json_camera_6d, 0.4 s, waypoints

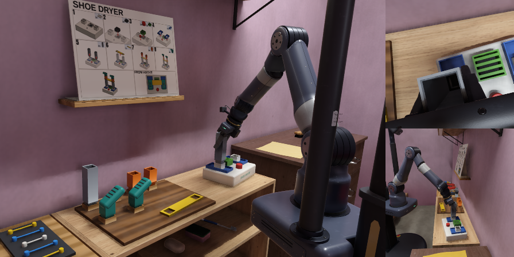R 117 74 1372, -43 79 44, 57 -14 81, 37. Base. Camera 1227, 5 -98 -20
{"arm": {"position": [0.117, 0.074, 1.372], "rotation": [-0.701, -0.596, 0.392, 0.571, -0.140, 0.809], "gripper": 0.037}, "base": [0.000, 0.000, 0.000]}

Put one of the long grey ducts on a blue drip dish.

{"arm": {"position": [0.116, 0.088, 1.375], "rotation": [-0.696, -0.596, 0.400, 0.578, -0.135, 0.805], "gripper": 0.000}, "base": [0.000, 0.000, 0.000]}
